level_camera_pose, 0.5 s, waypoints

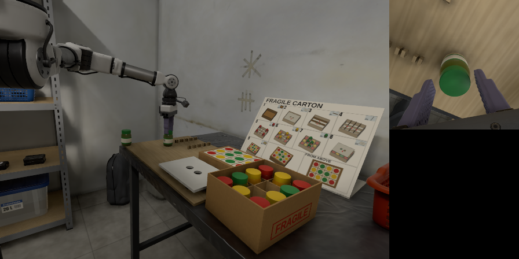R -112 216 908, 0 100 0, -20 0 -98, 54. Base. Camera 302, 1 22 98, 100 -6 0
R472554477500600500480500402054 B500500500

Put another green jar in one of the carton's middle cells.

R472555477500600500480500402014
